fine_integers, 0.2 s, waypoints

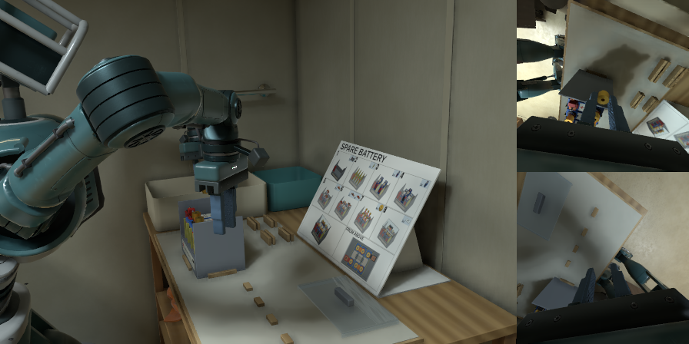R 366 -209 1000, -2 1 -100, -71 -70 1, 28. L 439 257 953, -1 -20 -98, 100 9 -3, 20. Base. Camera 158 -999 1289, 32 92 -23, 94 -34 -5
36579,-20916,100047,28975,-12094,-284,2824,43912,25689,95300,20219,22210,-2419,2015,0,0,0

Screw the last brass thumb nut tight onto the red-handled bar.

36574,-20917,100025,28974,-12096,-284,2824,43220,24525,98111,16305,25956,-2118,0,-17,12,5
